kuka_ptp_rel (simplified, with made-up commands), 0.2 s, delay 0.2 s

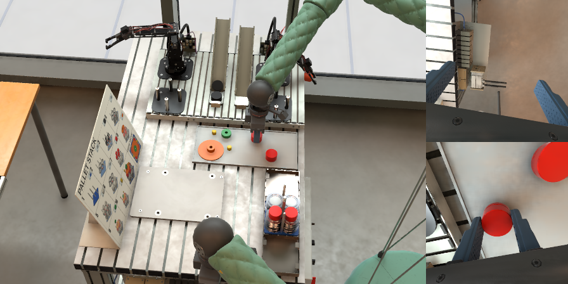R joints 80 47 -110 108 74 -67 59, 690 -219 5, 0 0 -100, -11 99 0, 39. L joints 66 71 -62 110 84 -97 36, 698 482 276, 0 0 -100, 0 100 0, 110. Torso joints 782. Base. Camera 566 1105 1601, 13 -61 -78, -98 -20 0

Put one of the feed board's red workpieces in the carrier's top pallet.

R: PTP_REL {A1 1.12, A2 -0.67, A3 0.37, A4 4.10, A5 -0.23, A6 -1.87, A7 4.42}
R: GRIP(28.7)
